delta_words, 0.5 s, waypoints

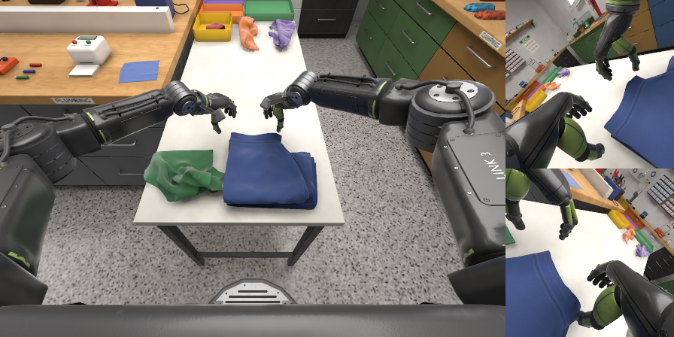R 72 523 563, 0 100 1, -44 -1 90, 60, tips 15 9 124, 21 84 125, 4 84 125, -13 85 122, -28 87 109. L -92 509 546, 9 99 14, -54 17 -83, 64, tips 15 -7 124, 21 -86 125, 4 -87 125, -12 -87 122, -27 -89 109. Base. Head 0 55. Camera 630, 0 82 57, 100 0 0

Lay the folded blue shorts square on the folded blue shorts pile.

R left 2 down 18 near 7 tipnear 7 tipright 3 open 10t500496500i500504500m500504500r500504500l501504499 L right 38 down 33 away 10 tipnear 14 ccw 7 tipleft 8 open 6t500503500i500497500m500498500r500497500l500497499 B500500500
